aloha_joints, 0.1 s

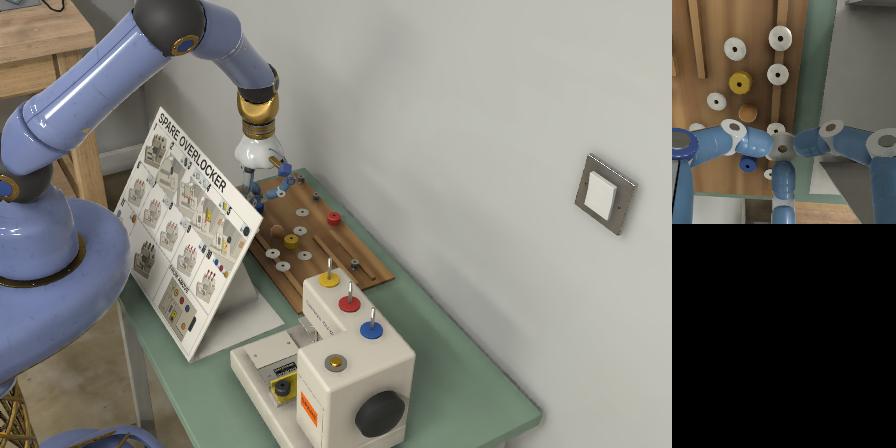R joints 43 43 47 111 -44 46 -112, 491 -48 143, 0 0 -100, -78 62 0, 18, tips 0 -18 133, 15 8 133, -14 8 133. Torso joints 572. Base. Camera -288 -1024 1037, 57 56 -61, 72 -69 4
[0.746, 0.748, 0.820, 1.941, -0.773, 0.797, -1.951, 0.13, 0.000, -0.018, 0.133, 0.015, 0.008, 0.133, -0.014, 0.008, 0.133, 0.572, 0.000, 0.000, 0.000]

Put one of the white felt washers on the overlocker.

[0.879, 0.689, 0.859, 1.946, -0.712, 0.839, -2.050, 0.02, 0.000, -0.014, 0.129, 0.007, 0.004, 0.128, -0.007, 0.004, 0.128, 0.572, 0.000, 0.000, 0.000]
